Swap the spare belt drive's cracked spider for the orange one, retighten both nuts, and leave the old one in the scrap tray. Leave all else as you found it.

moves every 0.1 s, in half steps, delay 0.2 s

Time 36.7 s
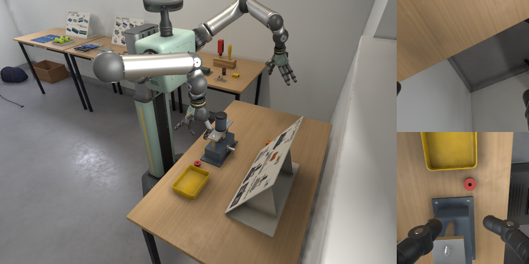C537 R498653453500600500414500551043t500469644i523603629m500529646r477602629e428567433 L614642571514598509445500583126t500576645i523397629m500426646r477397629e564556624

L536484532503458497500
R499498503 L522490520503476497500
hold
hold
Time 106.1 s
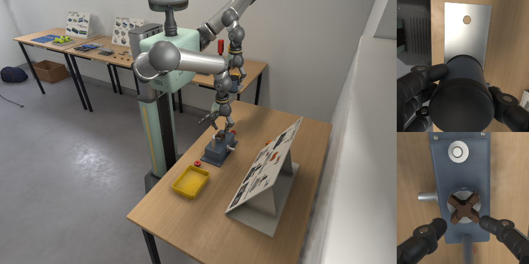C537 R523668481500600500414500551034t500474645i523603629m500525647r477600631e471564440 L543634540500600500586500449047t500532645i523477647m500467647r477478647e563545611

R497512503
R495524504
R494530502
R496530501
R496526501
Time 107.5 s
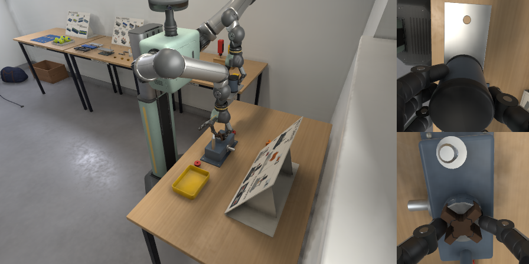C537 R523677482500600500414500551030t500475645i523603629m500523647r477600632e474570439 L543634540500600500586500449047t500532645i523477647m500467647r477478647e563545611

Rt500505500m500494500r500503497
Rt500505500
Rt500503499i500500501m500494498r500503497
Rt500515493i500496504m500476488r500501499
R496496501t500526487i500494505m500462476r500498501
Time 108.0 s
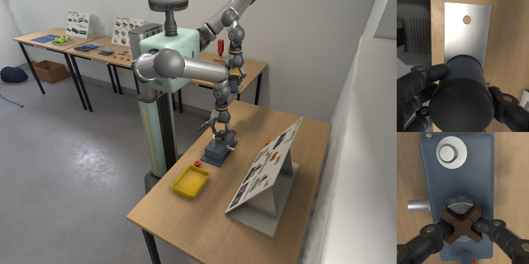C537 R523677482500600500414500551018t500481645i523603629m500516647r477599632e474570439 L543634540500600500586500449047t500532645i523477647m500467647r477478647e563545611

R498482501t500527486i500492506m500461475r500495504
R498464501t500527486i500493505m500461475r500495504
R495444498t500527485i500493505m500461474r500496502
R490430491i500493504m500461475r500498502e463464502
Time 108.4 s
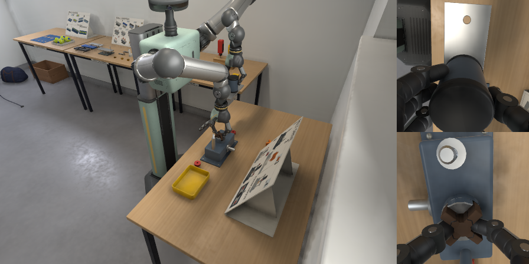C537 R523675481500600500414500551012t500484644i523596635m500513645r477593637e472568439 L543634540500600500586500449047t500532645i523477647m500467647r477478647e563545611

R478426474t500526486i500493504r500498501e441464495
R466428457t500526486i500493504m500460474r500494503e426474487
R456450435t500527486i500493504e417492480
R449474418i500494503r500494503e415512474
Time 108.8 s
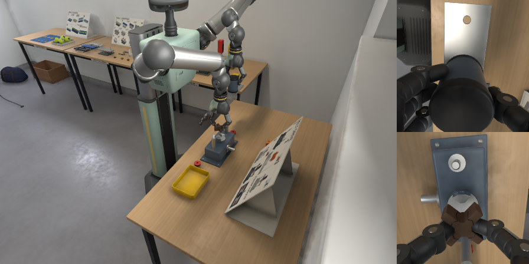C537 R520660477500600500414501551012t500484643i523587640m500513645r477589639e459561438 L543634540500600500586500449047t500532645i523477647m500467647r477478647e563545611

R445500415i500494503r500494503e419528473 Lm500524493
R446518417e428538474
R448532423i500497502r500495502e433542477
R448540423e438546481
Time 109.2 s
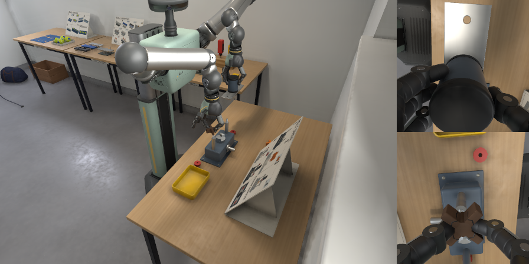C537 R509656459500600500414500551012t500484643i523580644m500513645r477581644e440566432 L542634540500600500586500449047t500532645i523477647m500467647r477478647e563545611

R450548428e444550483
R454556433e456550488
R458566440e463548490
R467570452
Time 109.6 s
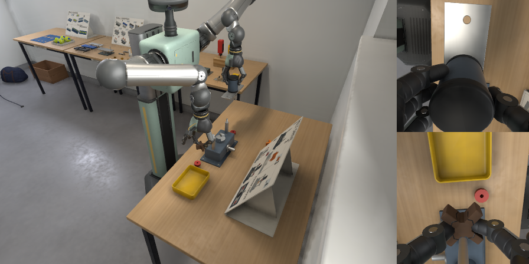C537 R498666442500600500414500551012t500484643i523578645m500513645r477577645e426578428 L542634540500600500586500449047t500532645i523477647m500467647r477478647e563545611

R478564474e487542492
R488552489e497536492 L499494504
R495540498
R499526503
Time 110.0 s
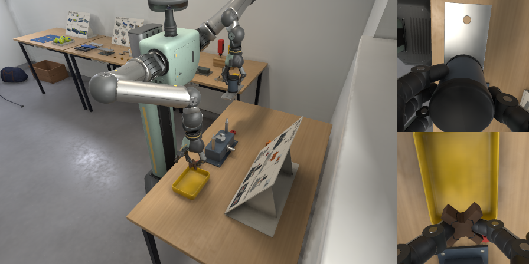C537 R491681433500600500414500551012t500484643i523578645m500513645r477577645e422587427 L542634540500600500586500449047t500532645i523477647m500467647r477478647e564545611

R499512504
R499502503499502498500
R499498503
hold
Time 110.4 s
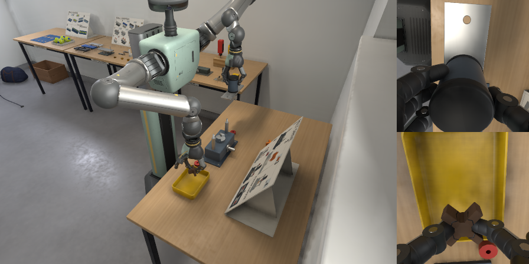C537 R491687433500600500414500551012t500484643i523578645m500513645r477577645e423589426 L543635540500600500586500449047t500532645i523477647m500467647r477478647e564545611

hold
hold
R499512504e508514497
R499528504e511522496
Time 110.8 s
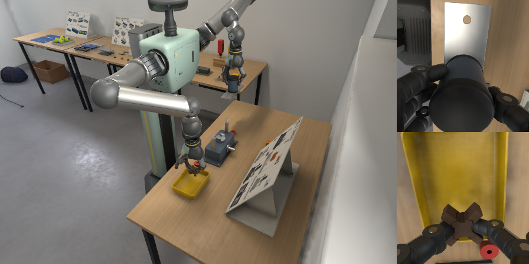C537 R491687433500600500414500552012t500484643i523578645m500513645r477577645e423589426 L543635540500600500586500449047t500532645i523477647m500467647r477478647e564545611

R499536504e509526495
R501532502e511524496
R497530503
R499524503
